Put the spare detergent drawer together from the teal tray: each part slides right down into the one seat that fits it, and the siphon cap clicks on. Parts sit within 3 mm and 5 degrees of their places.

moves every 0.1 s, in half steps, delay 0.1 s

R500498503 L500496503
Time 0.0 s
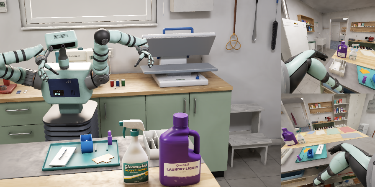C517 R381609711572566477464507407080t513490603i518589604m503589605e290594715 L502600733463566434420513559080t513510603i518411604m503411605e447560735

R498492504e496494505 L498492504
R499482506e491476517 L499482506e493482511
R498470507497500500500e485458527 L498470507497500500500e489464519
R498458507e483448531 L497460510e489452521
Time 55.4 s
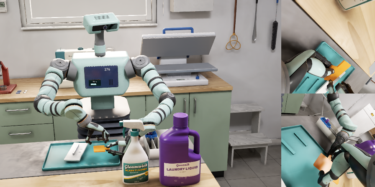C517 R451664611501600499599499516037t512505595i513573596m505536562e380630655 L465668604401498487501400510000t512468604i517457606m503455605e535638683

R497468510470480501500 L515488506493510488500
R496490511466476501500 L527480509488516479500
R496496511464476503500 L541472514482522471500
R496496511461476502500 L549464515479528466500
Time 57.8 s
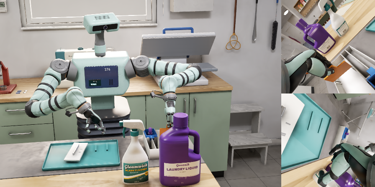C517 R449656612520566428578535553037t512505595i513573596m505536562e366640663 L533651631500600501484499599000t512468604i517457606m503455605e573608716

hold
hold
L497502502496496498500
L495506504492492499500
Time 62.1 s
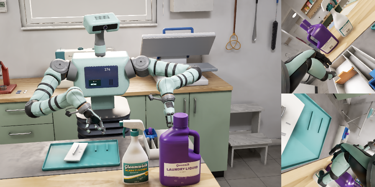C517 R449656612520566428578535553037t512505595i513573596m505536562e366640663 L533652631503600494479507598022t513478605i518443606m503444605e573610717

B494473500
B492460499
B490451499
B488445499
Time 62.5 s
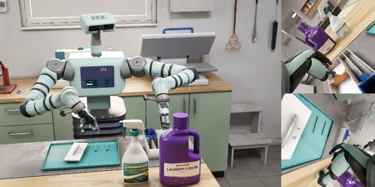C517 R442656613519566428577535553037t512505595i513573596m505536562e354640664 L526653631503600494479507598022t513478605i518443606m503444605e562610717

B487442499
B487443500
B489449500
B491458499
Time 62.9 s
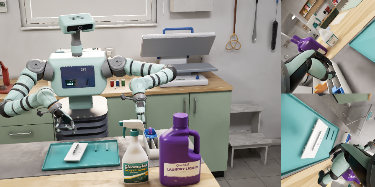C517 R412656615520566428578534553037t512505595i513573596m505536562e329640666 L496652633504600494479507598022t513478605i518443606m503444605e537610719

B494470499
B496483500
hold
hold
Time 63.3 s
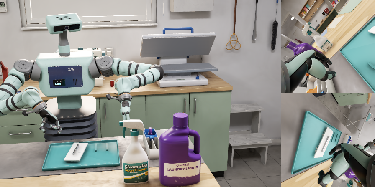C517 R397656616520566428578534552037t512505595i513573596m505536562e315640667 L481652634504600494480507598022t513478605i518443606m503444605e523610720

hold
hold
hold
hold
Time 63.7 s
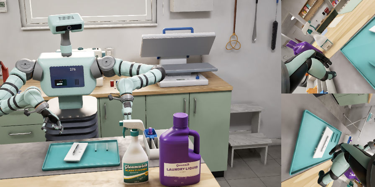C517 R399656616519566428578535552037t512505595i513573596m505536562e315640667 L483653635503600494479507598022t513478605i518443606m503444605e523610720

hold
hold
hold
hold
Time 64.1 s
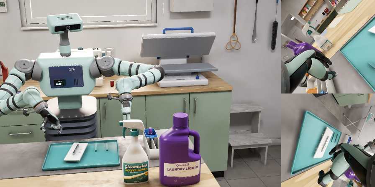C517 R398656616519566428578535552037t512505595i513573596m505536562e315640667 L482652635503600494480507598022t513478605i518443606m503444605e523610720

R482492509499498496500 L486500501500510500500t500501500m500499500
R467486516499496493500 L470502498502524499500
R465484517499496493500 L456506496502536499500
R470486513499496493500 L447510493502544499500
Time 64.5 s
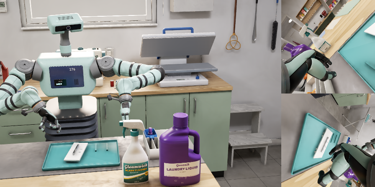C517 R395654618522565428578533553037t512505595i513573596m505536562e311640669 L480653634503600494488506599023t513478605i518443606m503443605e522611719

R482492509 L443514491502550499500
L437514491502556499500
L437514491502556499500
L435514492503554500500
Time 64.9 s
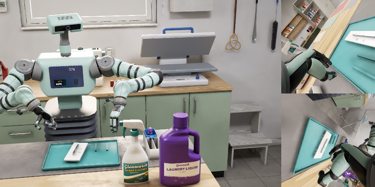C517 R391653619525564428578530555037t512505595i513573596m505536562e307641671 L467657633502600495526505597023t513479605i518443606m503443605e520615715

L434514490503556500500
L434514490502556499500
L434514490502556499500
L435512492502556499500
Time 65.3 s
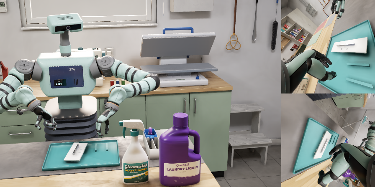C517 R391653619525565428578531555037t512505595i513573596m505536562e307641671 L454661630501600496563502578023t513479605i518443606m503443605e514619706

L437514491502554499500
L437514491502554499500
L435514492502556499500
L437512491502556499500
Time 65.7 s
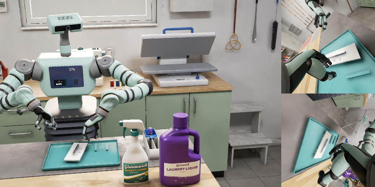C517 R391653619525565428578531555037t512505595i513573596m505536562e307641671 L440664628500600498589500545023t513479605i518443606m503443605e504624695

L440512491502552499500
L445512492502546499500
L459508496500534500500
R500496503 L472504499500524500500
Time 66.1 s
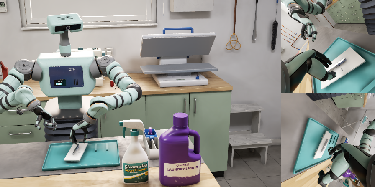C517 R391653619525565428578531555037t512505595i513573596m505536562e307641671 L428668625501600500600499507023t513479605i518443606m503443605e489627684

L486500501499512498500
hold
hold
L501498502500500500500
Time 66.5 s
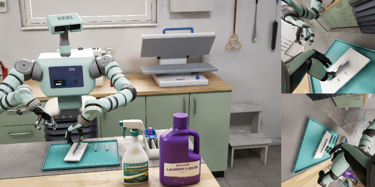C517 R391653619525565428578530555037t512505595i513573596m505536562e307641671 L424669625501600500600499496023t513479605i518443606m503443605e484627681

L501498502
hold
R501496502
hold
hold
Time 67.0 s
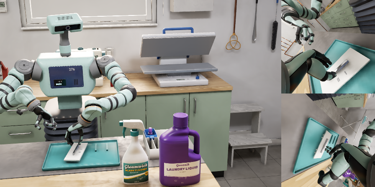C517 R391653619525565428578530555037t512505595i513573596m505536562e307641670 L424669624501600500600499495023t513479605i518443606m503443605e484627681

hold
R500498503 L499514506
L498532507
L499534506
L498526504
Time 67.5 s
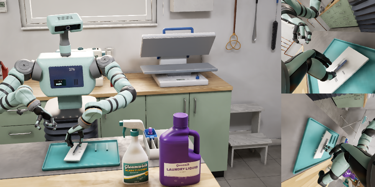C517 R391653619525565428578530555037t512505595i513573596m505536562e307641671 L424673625501600500600499495023t513479605i518443606m503443605e484629682

L500514503
hold
hold
Lt500497500i500505499m500503500
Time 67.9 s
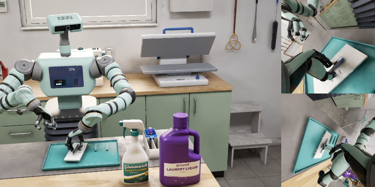C517 R391653619525565428578530555037t512505595i513573596m505536562e307641670 L424677625501600500600499495023t513479605i518443606m503443605e483631683

Lt500495500i500507499m500505500
Lt500495500i500506500
Lt500495500i500504500m500505500
Lt500495500i500505500m500505500
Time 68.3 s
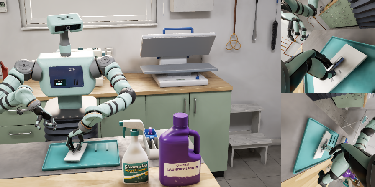C517 R391653619525565428578530555037t512505595i513573596m505536562e307641670 L424677625501600500600499495014t513475605i518449605m503447605e483631683

Lt500495500i500505500m500505500
Lt500495500i500502500m500505500
Lt500495500i500499500m500505500
Lt500497499i500503499m500501499
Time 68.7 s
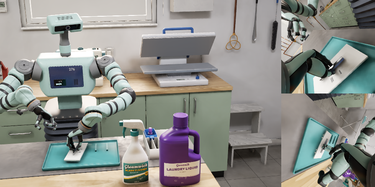C517 R391653619525565428578530555037t512505595i513573596m505536562e307641670 L424677625501600500600499495006t513471605i518452606m503453606e483631683

Lt500493497i500506498m501502498
Lt501490496i499508498m501503498
Lt501489496i499508497m500504498
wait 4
L501474502
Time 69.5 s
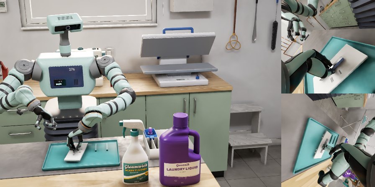C517 R391653619525565428578530555037t512505595i513573596m505536562e307641670 L424677625501600500600499495004t513469604i518454605m503453605e483631683

L504448505500502500500
L518430516497512500500
L536422533496526498500
L560426547491538495500
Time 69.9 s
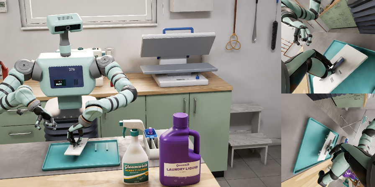C517 R391653619525565428578530555037t512505595i513573596m505536562e307641670 L426668626501600499600499492004t513469604i518454605m503453605e486627683

L580436557487548490500
L590446560481548485500
L594452556475546481500
L597460553472542477500
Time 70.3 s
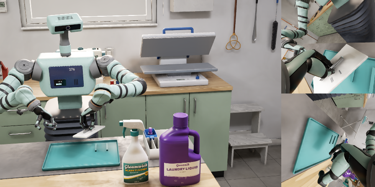C517 R391653619525565428578530555037t512505595i513573596m505536562e307641671 L442654637506599486592489462004t513469604i518454605m503453605e499618689

L599466552468538472500
L598476551465534471500
L597484546464530470500
L597492546461526470500
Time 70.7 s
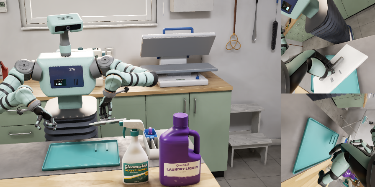C517 R391653619526565428578530555037t512505595i513573596m505536562e307641671 L464647647517589458573460444004t513469604i518454605m503453605e515612704

L595500547461524470500
L592506547458522469500
L588512545459520471500
L572512537466516473500
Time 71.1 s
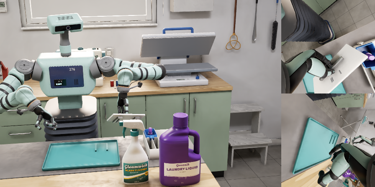C517 R391653619525565428578530555037t512505595i513573596m505536562e307641670 L485647656524567430551429450004t513469604i518453605m503453605e526608729

L556510530473512478500
L548512526476510483500
L547516527476512483500e497486574
Re500500500 L550520532472514481500e497560591
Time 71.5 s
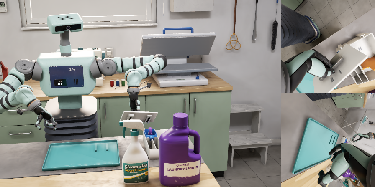C517 R391653619525565428578530555037t512505595i513573596m505536562e307641670 L499649662526545414533412464004t513469604i518453605m503453605e527598750

L562524538468512479500e488604611
L570528542464512477500
L573536542463514475500
L564534539469512476500
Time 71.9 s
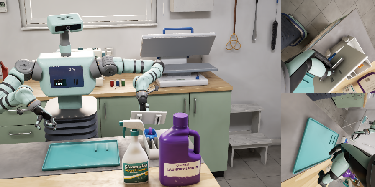C517 R391653619525565428578530555037t512505595i513573596m505536562e307641670 L512654668520520404515403483003t513469604i518453605m503453605e524615773

L546528530476508483500
L525520519485504491500
L509508508
L501500504499500498500
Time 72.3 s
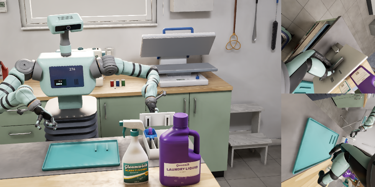C517 R391653619525565428578530555037t512505595i513573596m505536562e307641670 L523659674513500401501400501003t513469604i518453605m503453605e516626787

hold
L497496502
L496498501
L497504500497498500500
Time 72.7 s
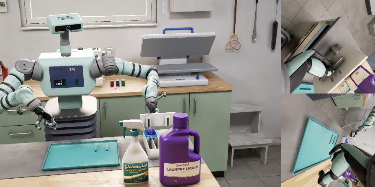C517 R391653619525565428578531555037t512505595i513573596m505536562e307641670 L523660674513499401501400501003t513469604i518453605m503453605e515626788

L499506498
L496508498
L494508499499500498500
L497506500
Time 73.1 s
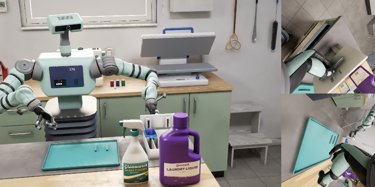C517 R391653619525565428578531555037t512505595i513573596m505536562e307641670 L523662674514498401501400502003t513469604i518453605m503453605e515629788

L498506501
L498506501
L499502498
L499500496
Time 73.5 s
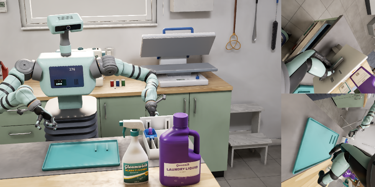C517 R391653619525565428578531555037t512505595i513573596m505536562e307641670 L523664673514497401500400503003t513469604i518453605m503453605e514631787

L499502498
L497506502
L497508502
L498506504
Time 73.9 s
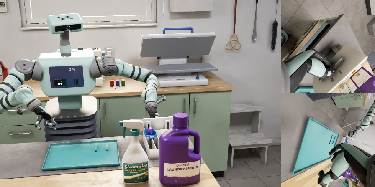C517 R391653619525565428578531555037t512505595i513573596m505536562e307641670 L523666673514497401500400503003t513469604i518453605m503453605e514632787

L498506504
Le494512499
hold
hold
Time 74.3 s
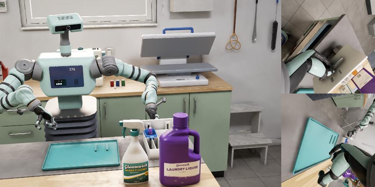C517 R391653619525565428578531555037t512505595i513573596m505536562e307641670 L523668673514497401500400503003t513469604i518453605m503453605e513634787

L497502502504498502500
L497510502508498501500
L497512502511500501500
L498510501514500502500
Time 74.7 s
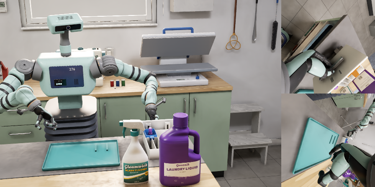C517 R391653619525565428578531555037t512505595i513573596m505536562e307641670 L523669673515501401501400499003t513469604i518453605m503453605e513634786

L498510501514500502500
L497512502514500502500
L498510504514500502500
L498510504511500501500
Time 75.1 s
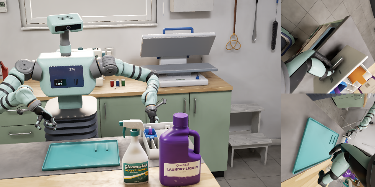C517 R391653619525565428578531555037t512505595i513573596m505536562e307641670 L523673673515511402502401489003t513469604i518453605m503453605e517630783

L497508502
L497504502
L498502501t500491497i500509497m501504498
L498502501
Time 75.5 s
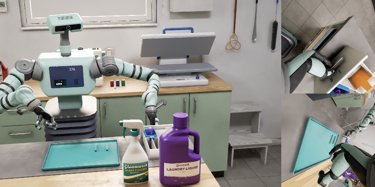C517 R391653619525565428578531555037t512505595i513573596m505536562e307641670 L523675673515516402503401484003t513469604i518453605m503452605e518629781

hold
hold
hold
L500494503508500501500t500495498i499504498m500502499
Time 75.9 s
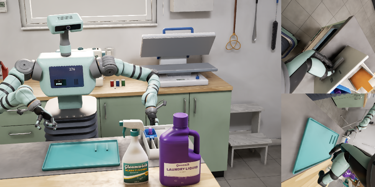C517 R391653619525565428578531555037t512505595i513573596m505536562e307641670 L523676673515516402503401484004t513469604i519454606m504453605e518630781

L500492503517500502500t500499500i500499500m499500500
L498492504514500502500t500501500m500499500e514476479
L496494505511500501500t500502500i500499500m500498500
L495494514508500501500t500502500i500498500m501498500
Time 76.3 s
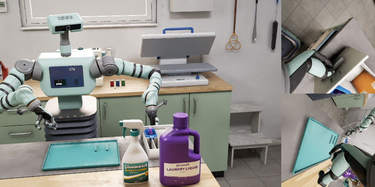C517 R391653619525565428578531555037t512505595i513573596m505536562e307641670 L523676673515524404504403476006t513470604i519452606m503452605e520625778

L496490524506500501500t500502500i500498500m500498500
L495478529513500500500t500501500i500497500m500498500
L497464528522500503500t500501500i500497500m500498500
Re500500500 L499442521531500504500t500507500i499492500m500493500e519408472
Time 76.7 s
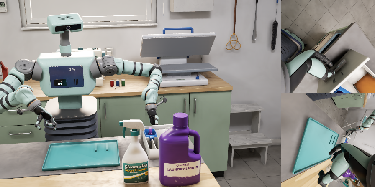C517 R391653619525565428578531555037t512505595i513573596m505536562e307641670 L522674678515531406505405469010t513473604i519450606m504449605e522618779

L495424514536500505500t500502500i499498500m500498500e515406461
L491412512536498510500t500506500i499494500m500494500e508426468
L489408516529498518500t500502500i500499500m500498500e501450482
L486424518518498519500t500507500i500493500m500493500e498478501
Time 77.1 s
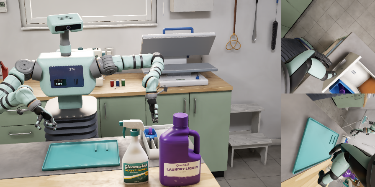C517 R391653619525565428578530555037t512505595i513573596m505536562e307641670 L522660682513554417510416447019t513476604i518445606m504445605e524600774

L486444518507496515500t500511500i500490500m500489500
L493470513502498509500
hold
hold
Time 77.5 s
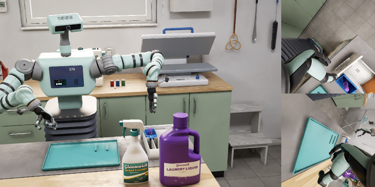C517 R391653619525565428578531555037t512505595i513573596m505536562e307641670 L519649685508562422520422440039t513486604i518435606m504434605e524598775

hold
hold
hold
hold
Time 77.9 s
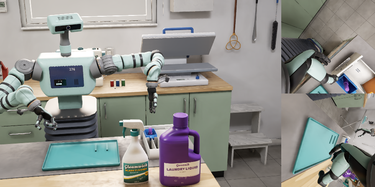C517 R391653619525565428578531555037t512505595i513573596m505536562e307641670 L519649685507562422520422440044t513489604i518433606m504432605e524598775

L498496501
hold
hold
hold
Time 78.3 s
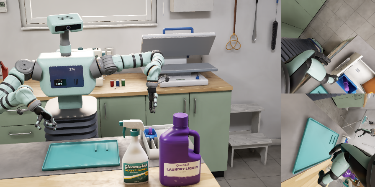C517 R391653619525565428578531555037t512505595i513573596m505536562e307641670 L520649685507562422520422440044t513489604i518433606m504432605e524598775

hold
hold
hold
hold
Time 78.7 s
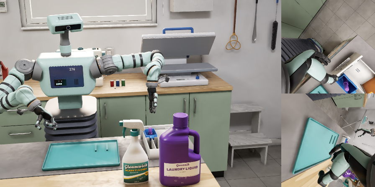C517 R391653619525565428578531555037t512505595i513573596m505536562e307641670 L519649685507562422520422440044t513489604i518433606m504432605e524598775

done
